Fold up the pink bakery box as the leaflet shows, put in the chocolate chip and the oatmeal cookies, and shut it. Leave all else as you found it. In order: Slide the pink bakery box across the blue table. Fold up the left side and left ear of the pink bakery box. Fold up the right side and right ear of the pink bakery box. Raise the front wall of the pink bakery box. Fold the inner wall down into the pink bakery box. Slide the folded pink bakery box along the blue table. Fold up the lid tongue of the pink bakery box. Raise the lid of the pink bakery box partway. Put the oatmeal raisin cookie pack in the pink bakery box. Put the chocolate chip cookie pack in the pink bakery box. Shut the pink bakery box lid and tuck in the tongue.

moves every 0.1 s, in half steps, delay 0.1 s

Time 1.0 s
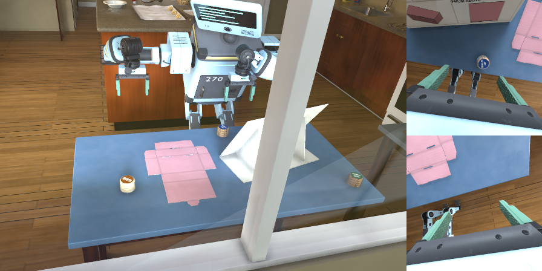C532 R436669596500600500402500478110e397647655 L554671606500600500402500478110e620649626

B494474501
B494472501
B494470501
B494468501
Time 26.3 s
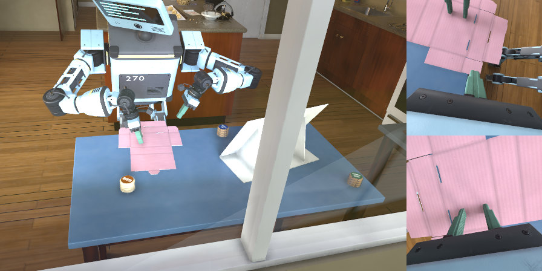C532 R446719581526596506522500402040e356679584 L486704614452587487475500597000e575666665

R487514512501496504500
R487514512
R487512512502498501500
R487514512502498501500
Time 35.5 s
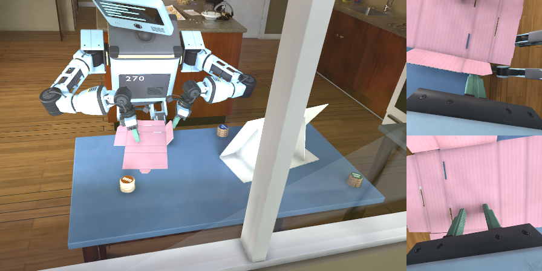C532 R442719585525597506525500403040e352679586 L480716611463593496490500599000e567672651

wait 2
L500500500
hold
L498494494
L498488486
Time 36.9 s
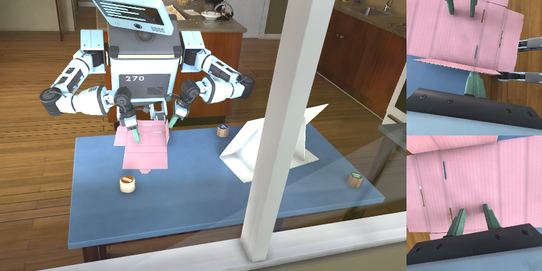C532 R442719585525597506525500403040e352679586 L476712603458591496490500599000e564671646

L482500480500500508500
L481502484e490500486
L482504488499500502500
L485506490
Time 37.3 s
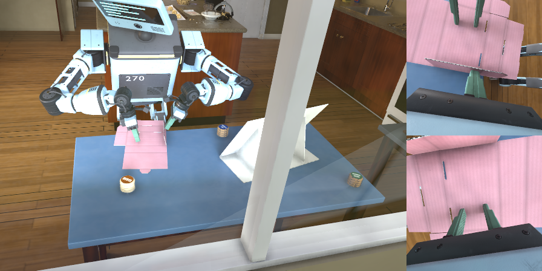C532 R442719585525597506525500403040e352679586 L473712599454589496490500600000e562673644

L490504494
hold
hold
L499500498
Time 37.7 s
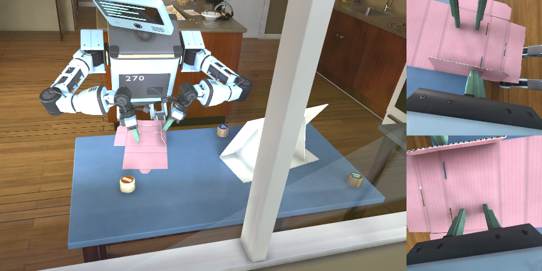C532 R442719585525597506525500403040e352679586 L471712598454588495490500600000e561673642

hold
L496504499
L493506498
L493506498
L493506498
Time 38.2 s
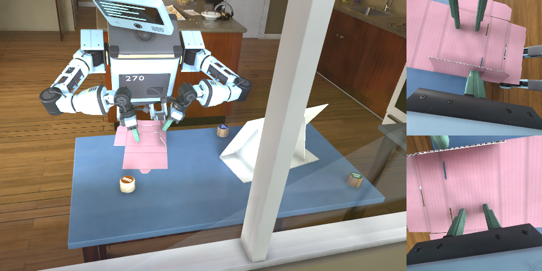C532 R442719585525597506525500403040e352679586 L470713598453588495490500600000e560673642

L493506498
L493506498
L495506497
L495506497
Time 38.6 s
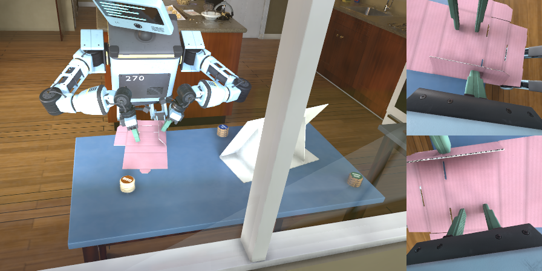C532 R442719585525597506525500403040e352679586 L469714597454588495490500600000e559674641

L495506497
L493508498
L494510500
L494510500
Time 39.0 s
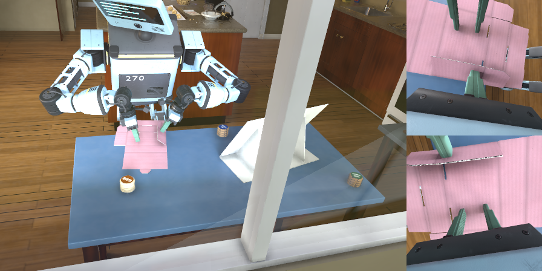C532 R442719585525597506525500403040e352679586 L468715597453588495490500600000e558675641

hold
L502500499
L502498499
hold
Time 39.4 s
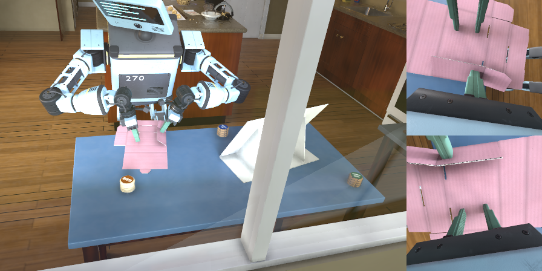C532 R442719585525597506525500403040e352679586 L468715597453588495490500600000e558675640

hold
hold
hold
hold
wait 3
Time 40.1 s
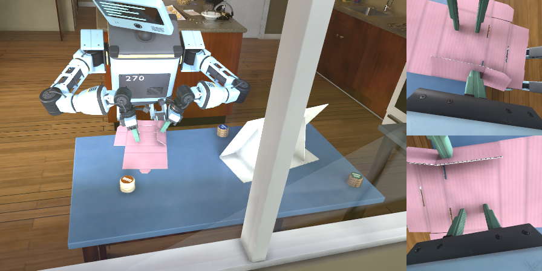C532 R442719585525597506525500403040e352679586 L468715597453588495490500600000e558675640

hold
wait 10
L504494501
L511486501
L516484504
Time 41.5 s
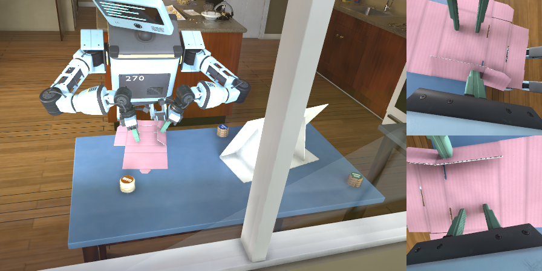C532 R442719585525597506525500403040e352679586 L468714597454588495490500600000e559675641

L520486505
L527492509
L532496512
L531500517502500499500
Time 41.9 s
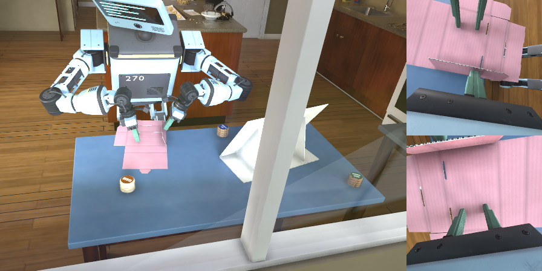C532 R442719585525597506525500403040e352679586 L473712598453588495490500599000e562673644

L529504517501500498500
L526510520501500496500
L523516523500500494500
L515518527
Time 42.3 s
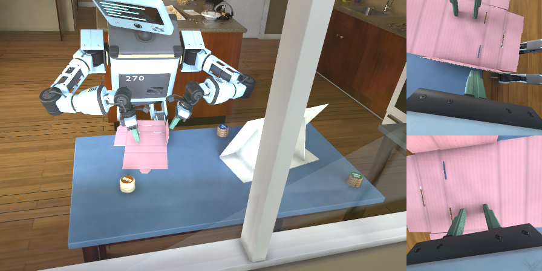C532 R442719585525597506525500403040e352679586 L478712602454589495490500599000e566672650

L510518529501500496500
L505514528
L503512526
L498508525
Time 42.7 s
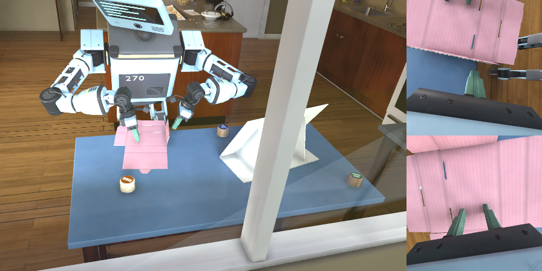C532 R442719585525597506525500403040e352679586 L481716608458590496490500599000e568673654

L495506522
L495504512
hold
hold
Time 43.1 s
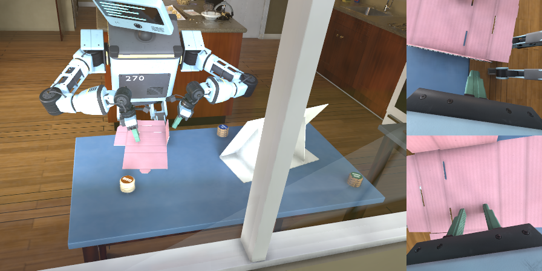C532 R442719585525597506525500403040e352679586 L481717613458591496490500599000e569673656

hold
L498498501501500498500
L494496502500500494500
L492496502502500491500
L490494503502500491500
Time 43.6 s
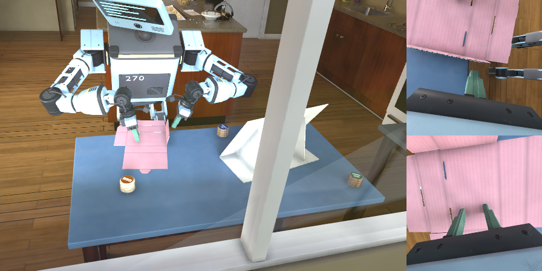C532 R442719585525597506525500403040e352679586 L480717613460591496490500599000e568673655

L488492503501502489500
L486492504501502489500
L485494504501500489500
L483496505501500487500e480490464
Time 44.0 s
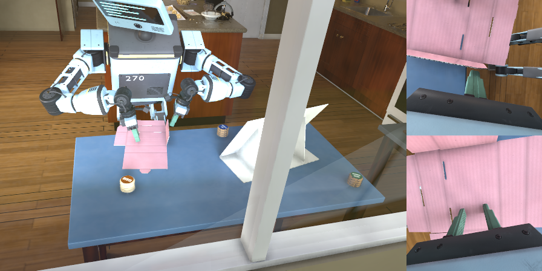C532 R442719585525597506525500403040e352679586 L478715614466594497491500600000e565672649

L482498503501500487500
L482498501501500487500
L482500501501500487500
L481500499503500487500
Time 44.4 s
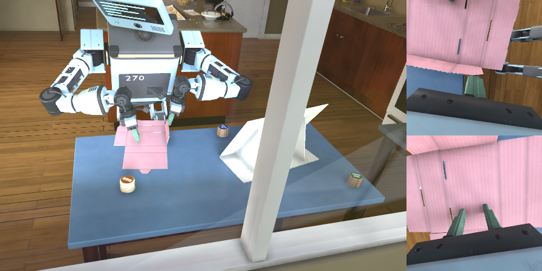C532 R442719585525597506525500403040e352679586 L474715614475597498490500600000e560671641

L480502495503500487500
L477502492503500487500
L476502488501500487500
L473502484501500487500
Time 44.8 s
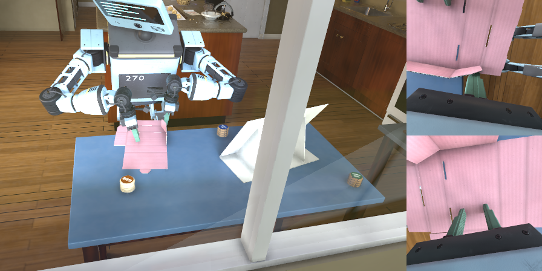C532 R442719585525597506525500403040e352679586 L470715614485599499490499600000e552670632

L475500482501500487500
L476498479501500489500
L479500475502500491500
L482500470500502494500
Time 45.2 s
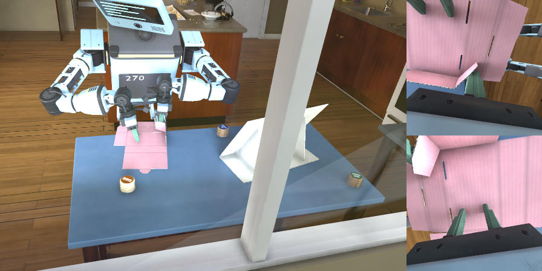C532 R442719585525597506525500403040e352679586 L465715611493600500490500600000e543669624

R501510502 L485500467501502496500
L489502466499500496500
R501510504 L493504465
R501508504502500499500 L499502473499500498500
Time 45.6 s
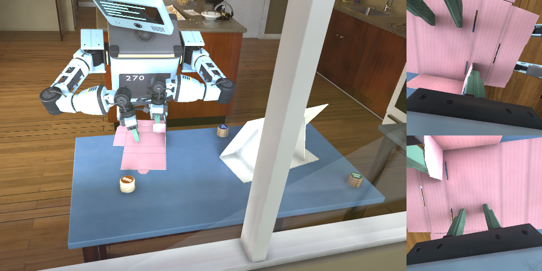C532 R441719585525597506525500403040e352679586 L462714604499600501491499600000e537667620

L503500479
L504502482
L503502489
hold
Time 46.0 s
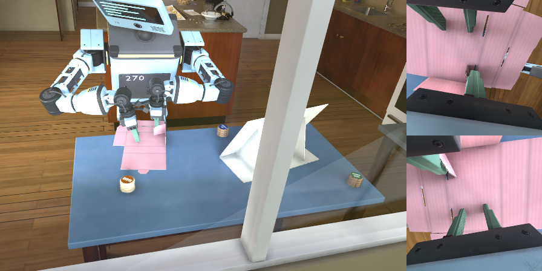C532 R441719585525597507525500403040e352679586 L462714599500600501491499600000e536667619

R501510504
hold
hold
L503500495
R501508504 L506500492
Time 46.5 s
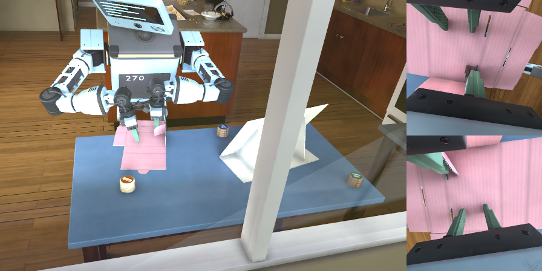C532 R441719585525597506525500403040e352679586 L462714599500600500491500600000e536667619

L508500490
L508500490
L506500490
L506500490499498498500
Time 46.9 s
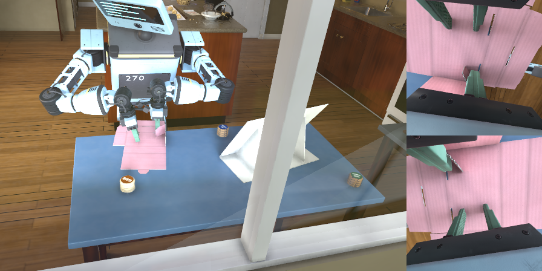C532 R441719585525597506525500403040e352679586 L463714597500600500491499600000e536667620

L506500490
L506502490
L506502492
R501510504 L509502494
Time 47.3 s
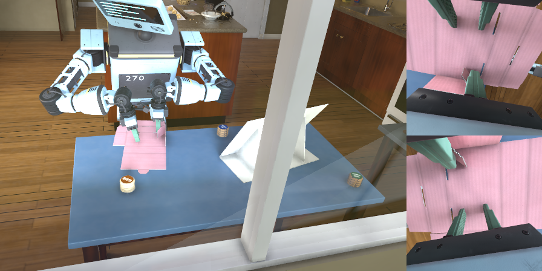C532 R441719585525597506525500403040e352679586 L464714595501600500490500599000e537666620

L509502494
L506500492
L506500492
R501508504 L508500492
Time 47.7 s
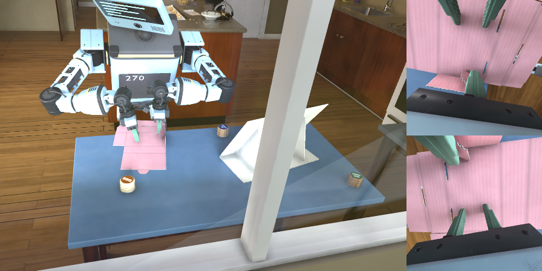C532 R441719585525597506525500403040e352679586 L466714594501600500490500599000e537666620

hold
L501502496
L499502498
hold
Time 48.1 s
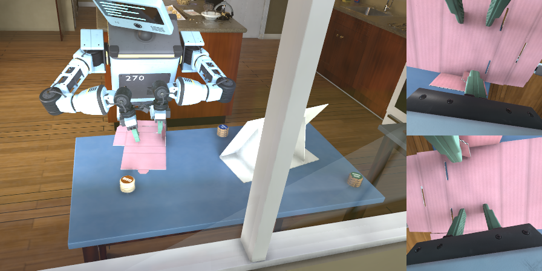C532 R441719585525597506525500403040e352679586 L467714593501600500490500599000e538666620

hold
hold
L492500508499500504500
L481498515500502506500
L478498518500502508500e500500500
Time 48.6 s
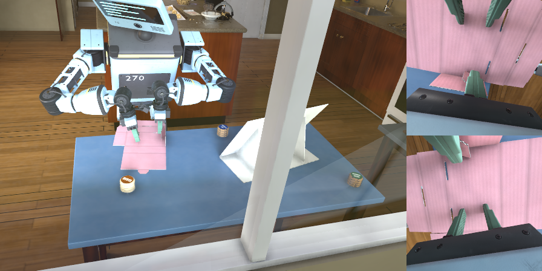C532 R441719585525597507525500403040e352679586 L466714593501600500490500599000e538666620

L480496518498500509500
L485488514498500509500
R501510504 L488480509499500511500
L491468506499500513500
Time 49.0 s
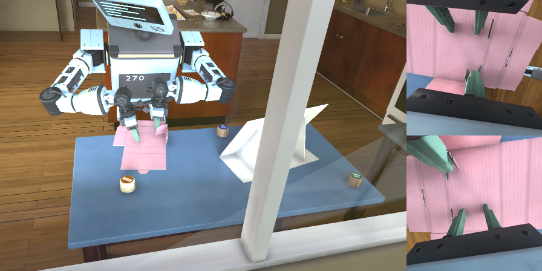C532 R441719585525597507525500403040e352679586 L462713597495600499491500600000e538667621

L493460506500500515514
R501508504 L495466503500500515506
L497478497499500513510
L501490487499500513500
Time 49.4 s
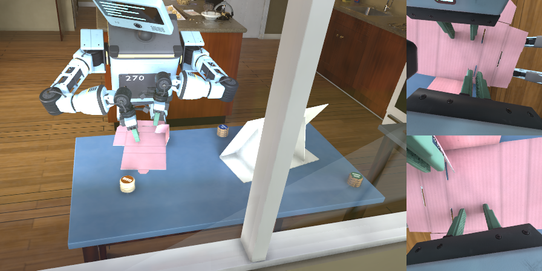C532 R441719585525597506525500403040e352679586 L460706598484599498491500600011e541665622

L506496476499500513514
L510498460498500515500
L512500451498500515509
L513500447500500515500
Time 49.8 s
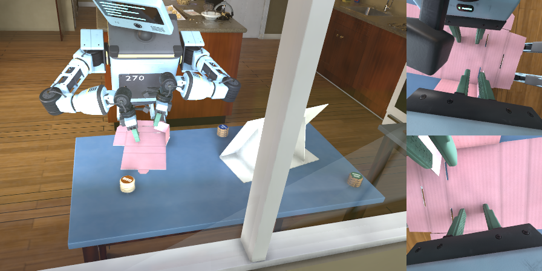C532 R441719585525597506525500403040e352679586 L461704593474597498491500600020e544667625

L513500449499500513515
L515504455498500509500
L514508459499500502515
L513512462
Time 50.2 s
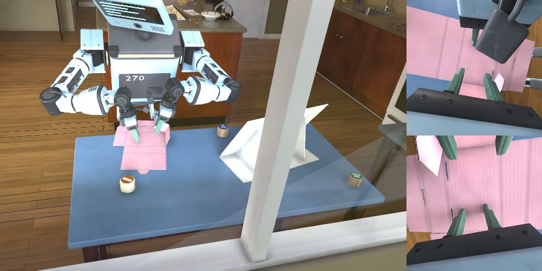C532 R441719585525597507525500403040e352679586 L464704583466594497491500600044e545669626

L511516464500500500514
L510522468
L509524471500500500508
L507524478
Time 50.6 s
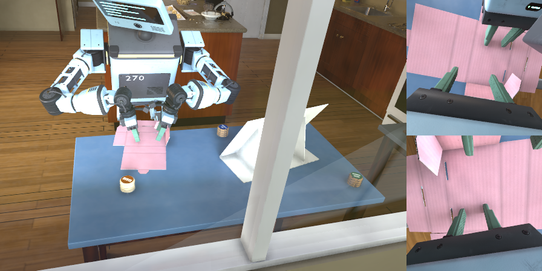C532 R441719585525597507525500403040e352679586 L466708575465594497491499600072e543670625

L506524484e500502500
L503524489
L504522491
L501524496
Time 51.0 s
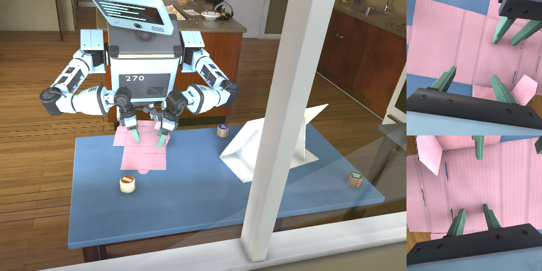C532 R441719585525597507525500403040e352679586 L467713571466594497491500600080e542671624

L499522498
L499514498
hold
hold
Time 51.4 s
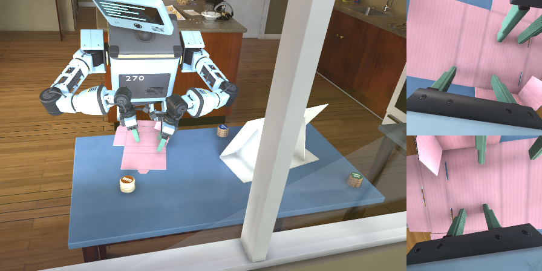C532 R441719585525597507525500403040e352679586 L467717571466594497491500600080e542673625

hold
L498504501
L498508499
L496512499
L496514499
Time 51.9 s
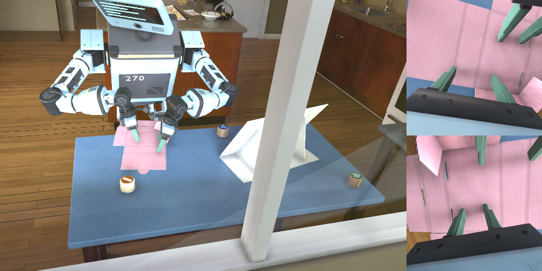C532 R441719585525597507525500403040e352679586 L467718571466594497491500600080e542674625

L496514499
R501510502 L496516499500500500500
hold
L496514499
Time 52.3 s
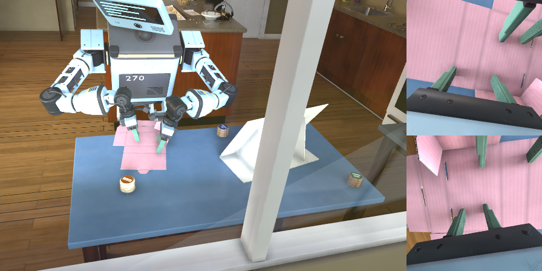C532 R441719585525597506525500403040e352679586 L467719570466594497491500600080e541674625

L496512501
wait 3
R496494501500500500497
R493488504502500499493
R491486504
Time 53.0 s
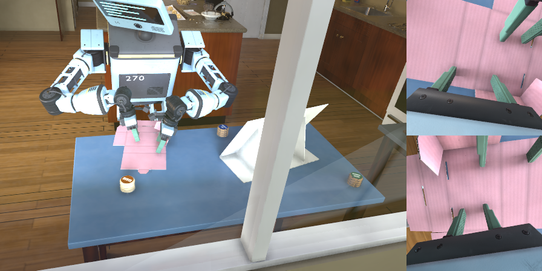C532 R441718585525597507525500403040e351679586 L467719570466594497491500600080e541674625

R486490504501502498487
R482492503501504496500
R479496506500506494494
R475500507500508494500
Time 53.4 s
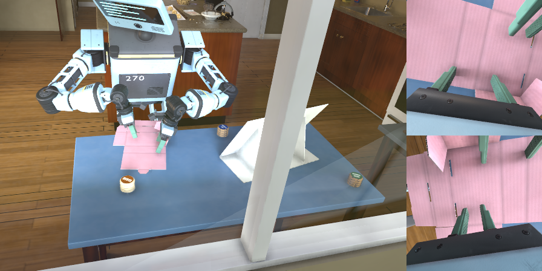C532 R439716586527596507523501403027e348678587 L467719570466594497491500600080e541674625

R471502508502508493493
R465500507502508493500
R463500510502508491494
R459502511502508491500
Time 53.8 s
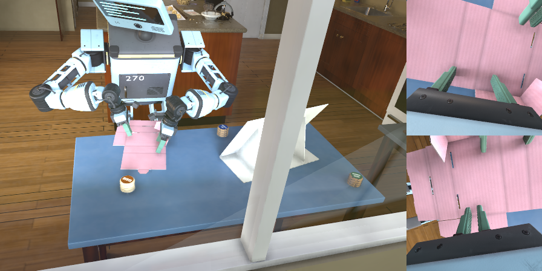C532 R431716588533594506517500401007e339678591 L467719570466594497491500600080e541674625

R459502511502508491494
R459500511502508491500
R462500512502506491500
R462500514503504489500
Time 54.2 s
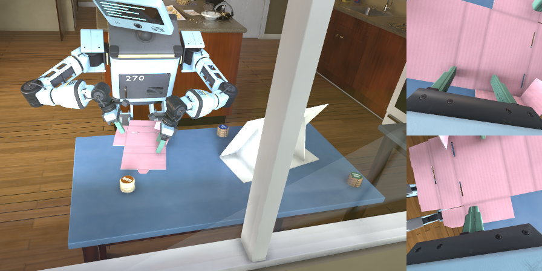C532 R424716591539592505511500401000e327677598 L467719570466594497491500600080e541674625

R460502515502502485500
R460504513502500485500
R462508512502500485500
R470510510502500485500
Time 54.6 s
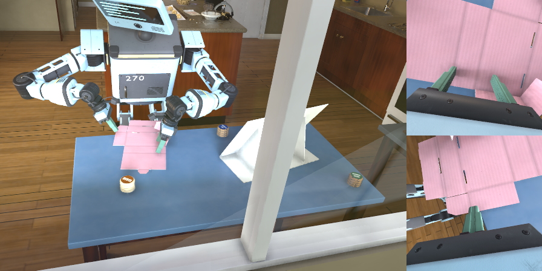C532 R415716594549587505510501400000e314674608 L467719570466594497491500600080e541674625

R477512508503500487500
R487516505501500489500
R494522502500500494500
R498530501
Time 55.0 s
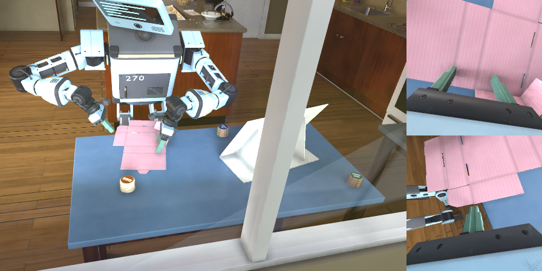C532 R410719596556582506509501400000e307670617 L467719570466594497491500600080e541674625

R502534499
R504528501
R509520502
R515514502
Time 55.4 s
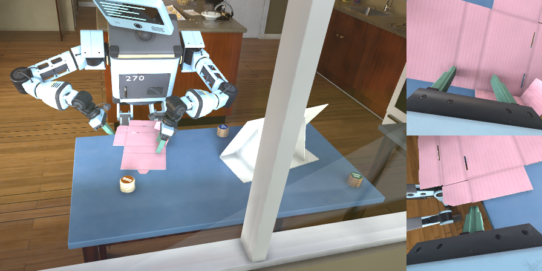C532 R411725596557582506510501400000e307672618 L467719570466594497491500600080e541674625

R519508501
R515504500499500498500
hold
hold
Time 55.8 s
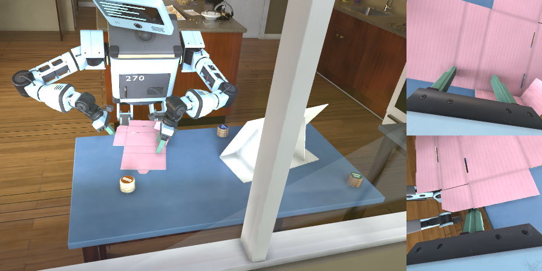C532 R414727597557582506510501400000e309675616 L467719570466594497491500600080e541674625

hold
R501496498
R503492497
R503490497
R504488499
